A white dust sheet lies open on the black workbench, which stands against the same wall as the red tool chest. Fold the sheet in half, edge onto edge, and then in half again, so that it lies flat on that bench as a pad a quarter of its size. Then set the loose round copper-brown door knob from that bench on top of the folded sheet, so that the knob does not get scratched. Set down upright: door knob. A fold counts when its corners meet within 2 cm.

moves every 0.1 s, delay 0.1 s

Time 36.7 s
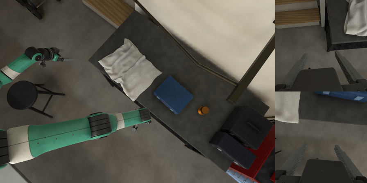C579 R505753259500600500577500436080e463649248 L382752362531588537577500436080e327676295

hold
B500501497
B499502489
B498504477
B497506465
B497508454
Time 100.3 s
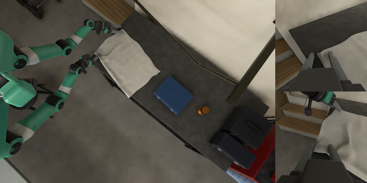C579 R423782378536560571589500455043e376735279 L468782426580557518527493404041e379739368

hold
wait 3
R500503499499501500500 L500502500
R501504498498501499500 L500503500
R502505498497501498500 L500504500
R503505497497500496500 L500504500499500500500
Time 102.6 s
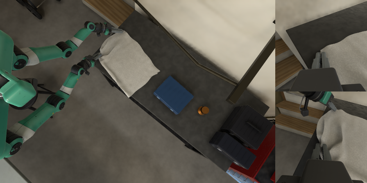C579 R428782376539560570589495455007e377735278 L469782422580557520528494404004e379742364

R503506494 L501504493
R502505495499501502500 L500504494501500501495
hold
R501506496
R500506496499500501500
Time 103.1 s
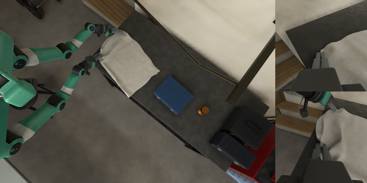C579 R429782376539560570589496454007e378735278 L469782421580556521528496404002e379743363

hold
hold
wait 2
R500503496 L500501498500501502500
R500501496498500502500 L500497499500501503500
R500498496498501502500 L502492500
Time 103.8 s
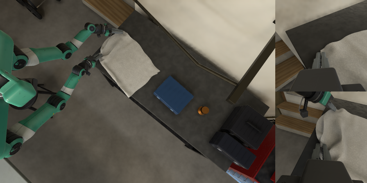C579 R429782376538560570589497455007e378735278 L469782421580557521528496404002e379742363

R500495497499501503500 L503488502501500502500
R500494498500502503500 L504486503502500502500
R500494499501502503490 L504488504
L503492503502500501500
R500497500
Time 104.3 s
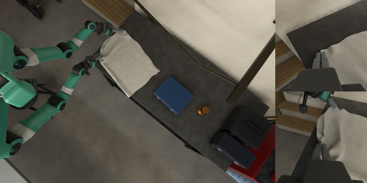C579 R429781375537562569588499453005e378735278 L470779421578559521527499404002e380741364

hold
L500499500
R500500500
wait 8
R500499500 L500499500
R500493500e500493500 L500493500e500493500
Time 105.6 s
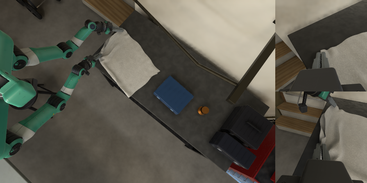C579 R429780375537562569588500453004e379735278 L470777422578559522527500404002e381741364

R500484500e500484500 L500485500e500484500
R500474500e499476500 L500475501e501475501
R500467500e499472500 L500467501e501471501
R500466499e499471499 L500466501e501470501
R500467499e499471500 L500466500e501470500
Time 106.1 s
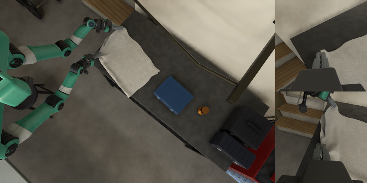C579 R429771375537562569588500453004e379727278 L470768422578559522527500404002e381733364

R500471499e500470500 L500470500e500470500
R500477500e500470501 L501476500e500470500
hold
hold
hold
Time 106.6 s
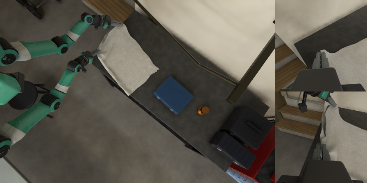C579 R429763375537562569588500453004e379717278 L470760422578559522527500404002e381723364

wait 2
R500499500
R499503498 L498504499500500501500
R496512495501500499500 L494515495500500502500
R493522492502500498500 L490527491500500503500
R491530489503500498500 L488537488500500504500
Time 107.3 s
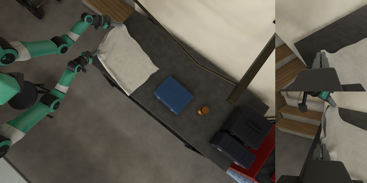C579 R429764374537561570588500453004e378719277 L470762421577560522527500404002e380724363

R492533489 L488540487499500504500
R494533491502500499500 L491539490499500504500
R496529494 L493535493
R497524497 L496529496
R498518498 L497521498500499501514
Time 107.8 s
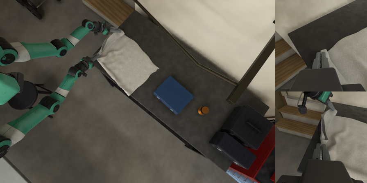C579 R426776371539558571588500453003e376721275 L466776417574563521527500404002e378726361

L499511501
L499505502500500500532
L500501503
L499500503500500500534
hold
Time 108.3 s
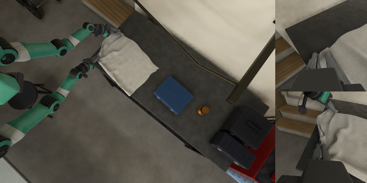C579 R426779371539558572588500453003e377720276 L465780418574564521527500404038e379725362

hold
L500500501
hold
hold
hold
L499501500500500500490
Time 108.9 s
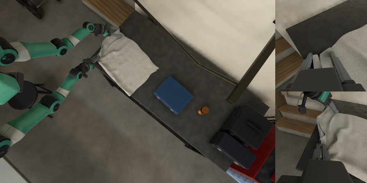C579 R426779371539558571588500453003e377720276 L465780418574564522528500404050e379725362

L499501501499500500490
L499501501499500500490
L500501502500500500490
L500501502500500500490
L500501502500500500490
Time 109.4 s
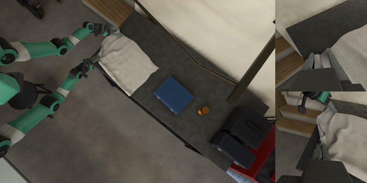C579 R426779371539558571588500453003e377720276 L465780419574564521528500404040e379725363

L499500501500500500490
L499500501500500500490
L500500500500500500489
L500500500500500500487
hold
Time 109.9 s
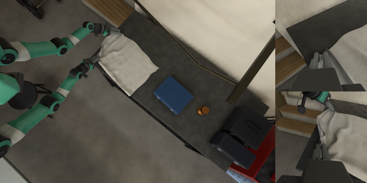C579 R426779371539558571588500453003e377720276 L465780419574564521528500404004e379725363

L500500500500500500497
hold
L500501499500500500504
L500501499500500500495
hold
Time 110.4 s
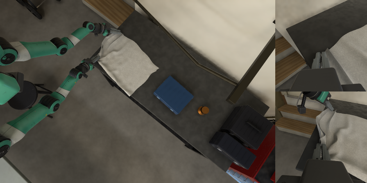C579 R426779371539558571588500453003e377720276 L465780419574564521528500404004e379725363

hold
hold
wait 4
R500498500 L500498500
R500494500 L499493500
R500490500 L499486500
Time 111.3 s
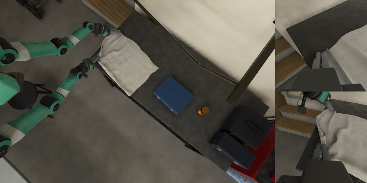C579 R426779371538558571588500453003e377720275 L465780419574564521528500404002e379725363

R500486500 L500479500
R500486500 L500479500
R500490500 L500485500
hold
hold
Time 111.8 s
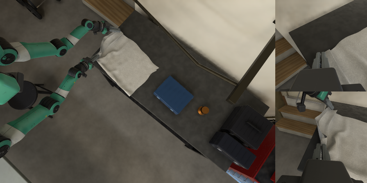C579 R426775371538559571588500453003e376722274 L465774419574564521528500404002e378726362

hold
hold
R502486498500502500500 L502486498501500495500
R504472497501503500500 L504471496503500490500
R505459496501504500500 L505459494504500486500
R506455495501505499500 L505454493505500485500
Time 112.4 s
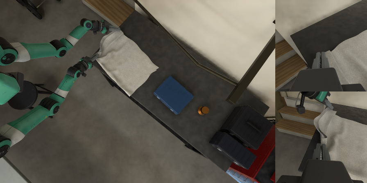C579 R426770370540558571587500451003e375723273 L465769418577560522528500404002e377727361

R506453495501505499500 L505453493505500484500
R506455495502505499500 L505454494504500485500
R504467496 L503467495503501489500
L502480497
R501492499 L501492499
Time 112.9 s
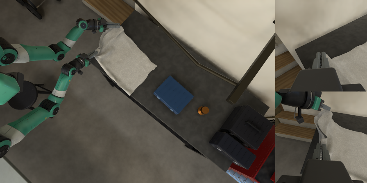C579 R428753368544556570584500446003e374725271 L467752416587543525527500404002e372731356

L501497500500500498500
hold
R500500500
hold
hold
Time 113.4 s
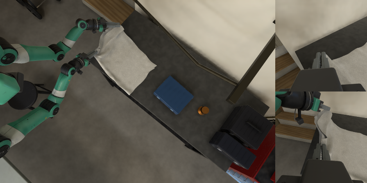C579 R428753368544556570584500446003e374725271 L467751416588541525527500404002e372731356

hold
R501480498505502496500 L501479498502500495500
R501459495510504493500 L502457496503500491500
R502441493514505490500 L503438494504500486500
R502434492516505488500 L504430494505500484500
R503431493516504488500 L504428494505500483500
R503430493516503488500 L504427494505500484500
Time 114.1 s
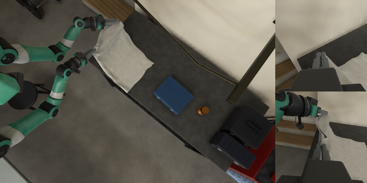C579 R429736366552542574582500442003e371728267 L468734414592529527528500404002e372732355

R503428494515502489500 L504427494504500484500
R503428494514501490500 L505426494504500484500
R502428494514500490500 L505426494504500484500
R503429494514500490500 L504427494505500485500
R503431495514500490500 L504430495504500486500
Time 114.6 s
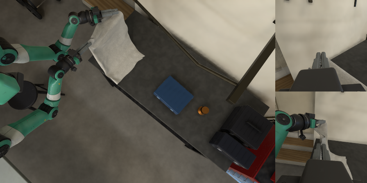C579 R430709364558519579581500441003e372727268 L470706412596508528528500404002e374730357

R503434495513500490500 L503433496504500487500
R502437496512500491500 L503436497503500488500
R501439496511500491500 L502439497503500489500
R501445497510500492500 L502445498503500491500
R500453498509500494500 L501452498503500492500
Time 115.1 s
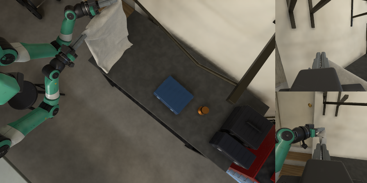C579 R431684362559499581581499441003e374724271 L471681411596491528528500404002e380725361

R500460499508500495500 L500459499503500493500
R499465499506500496500 L500465499502500493500
R500476500 L499475500
R500486500 L500485500
R500494500501500499500
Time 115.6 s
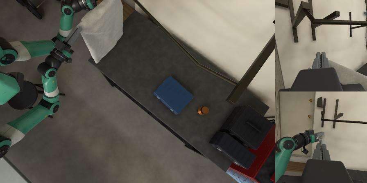C579 R431670362559489580581500441003e376721275 L471667410594482527528500404002e383722364

hold
hold
hold
hold
hold
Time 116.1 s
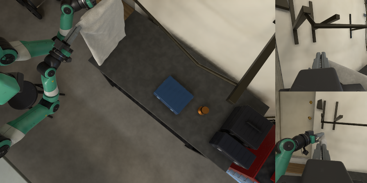C579 R431669362559488580581500441003e376721275 L471666410594482527528500404002e383721364

hold
hold
hold
hold
hold
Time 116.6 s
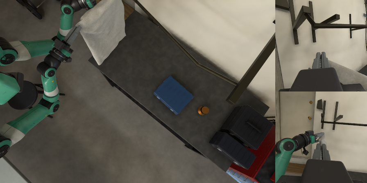C579 R431669362559488580581500441003e376721275 L471666410594482527528500404002e383721364

hold
hold
hold
hold
hold
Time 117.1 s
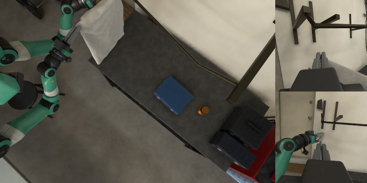C579 R431669362559488580581500441003e376721275 L471666410594482527528500404002e383721364

hold
hold
hold
hold
hold
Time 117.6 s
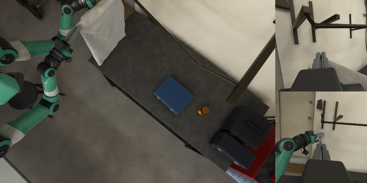C579 R431669362559488580581500441003e376721275 L471666410594482527528500404002e383721364

hold
hold
hold
hold
hold
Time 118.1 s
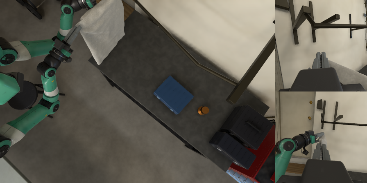C579 R431669362559488580581500441003e376721275 L471666410594482527528500404002e383721364

hold
R515510488499502501500 L515510489500500502500
R530521477497503502500 L529521478499500505500
R543533467495503504500 L542533467497501509500
R546539464494502505500 L545540464496500512500
R544545465492501507500 L544545465496500514500
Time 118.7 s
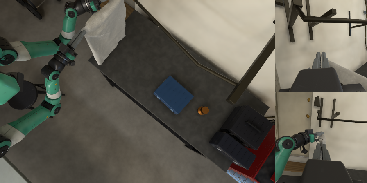C579 R437674357560491579579500439003e378723271 L478670406595485527528500404002e386722361

R542549466491501507500 L542549466496500515500
R540552467491501507500 L541552467496500516500
R539554467491501507500 L540554467495500516500
R538554468491500508500 L539555468495500517500
R538556469490500508500 L538555469495500517500
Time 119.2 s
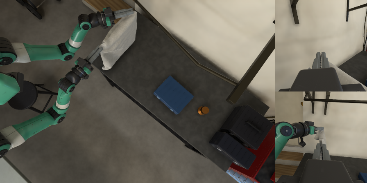C579 R455694343562506579579500438003e384728258 L496691391596508528528500404002e393721351

R537556470490500508500 L537556470496500517500
R536557471490500508500 L536557471496500516500
R536557471489500508500 L536557470496500516500
R536557471489500509500 L536558470495500516500
R536558471488501509500 L536557471495500516500
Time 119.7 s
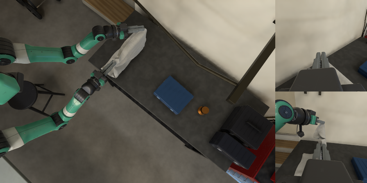C579 R468714333560521577579500439003e387729253 L509710381592527527528500404002e399718346

R534557471489501509500 L534556472495500515500
R530551474490501508500 L530551475496500514500
R526544478491500507500 L526544478497500512500
R522539481492500506500 L523539482497500510500
R516529486494500505500 L516529486498500508500
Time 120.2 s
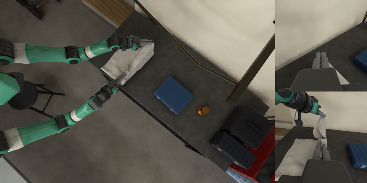C579 R481736322557539573579500439003e395726249 L522733370585547525528500404002e412703342

R510518491
hold
hold
hold
hold
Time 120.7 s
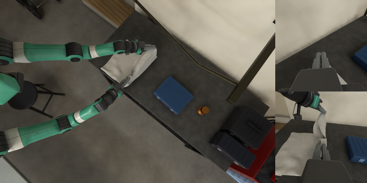C579 R485742319555543571579500438003e396724249 L526738367582552524528500404002e416696341

hold
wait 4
L500501500501494496500
L499500500502489492500
L499500499503489491500
hold
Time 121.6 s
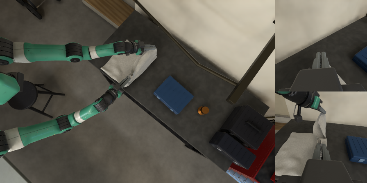C579 R485742319555543571579500438003e396724249 L525739368582549529534500406002e415698339

hold
hold
hold
hold
hold
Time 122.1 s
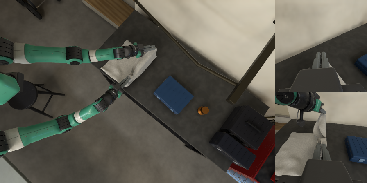C579 R485742319555543571579500438003e396724249 L525738367583545534538500407002e415700338

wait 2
R488502508499500500500 L488503510499501502500
R477504516499499500500 L476506518498503505500
R464508525498499501500 L462510527497504507500
R456512530498498501500 L453514530497506508500
R452516532497498502500 L449518532497507508500
R451522533495497503500 L447524533498506506500
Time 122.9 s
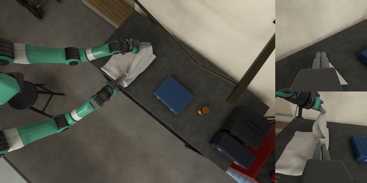C579 R474744326554545571579500439003e389728251 L515741375581551529534500406002e404714343

R450527533494497505500 L447530532498506505500
R452531531493497505500 L448535531499505503500
R453534529493498506500 L450539530499505504500
R454536529493498505500 L451543529499504505500
R456537528493498505500 L454546528498503507500
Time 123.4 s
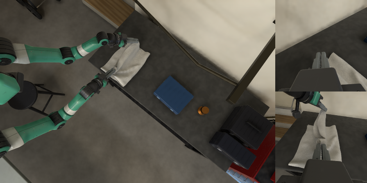C579 R456755338549554569581500442003e381731255 L495754387579557522527500404002e389725349

R459538527493497505500 L457550526497502508500
R464536523493498505500 L461551523497502509500
R472531518 L469547518
R481523512 L479537513
R490514506 L488523507
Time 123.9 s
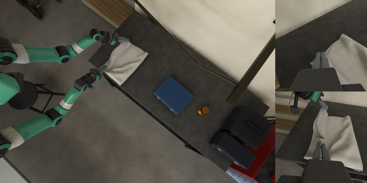C579 R442769347544562565583500444003e377730259 L479772396574565518524499403002e383728352

L494512504
hold
R499501500
L500501500
hold
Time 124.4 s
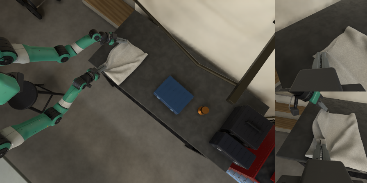C579 R440771348544563565583500444003e377730259 L477776398574565518524499403002e382728352

R500500500
hold
R501496499 L502494499501500499500
R505482498503500498500 L508473497502499495500
R511466495505501497500 L515452493503499491500
R518453490508501495500 L523437488503498489500
R524447485510502493500 L528432483503498488500
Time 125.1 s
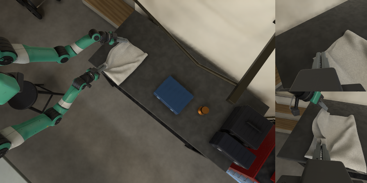C579 R441767348545561566583500444003e377731259 L479771397576562519525500403002e382729351

R530446480511502492500 L534433478503498488500
R535448475512502492500 L538437474503498488500
R541451471511502492500 L543443470503499490500
R545456468510503492500 L547450467502499492500
R549462465508503493500 L552457463
